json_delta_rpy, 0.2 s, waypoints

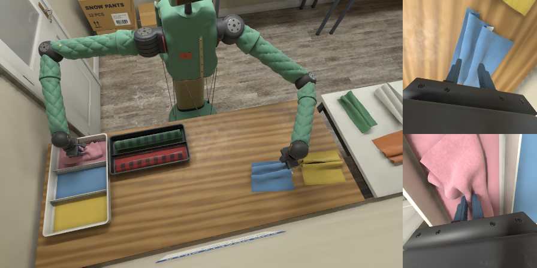R 482 -791 34, 0 0 -100, 100 0 0, 12. L 826 384 125, 0 0 -100, 100 1 0, 38. Base. Camera 1080 -156 1272, -42 9 -90, 21 98 1

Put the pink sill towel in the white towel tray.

{"right": {"position": {"x": -3.6, "y": -3.9, "z": -5.9}, "rotation": {"roll": -0.3, "pitch": 0.1, "yaw": 0.0}, "grip": 0.07}, "left": {"position": {"x": 0.3, "y": -0.1, "z": -0.1}, "rotation": {"roll": -0.1, "pitch": 0.0, "yaw": 0.0}}, "base": {"forward": 0.2, "left": -0.1, "turn_left": 0.0}}
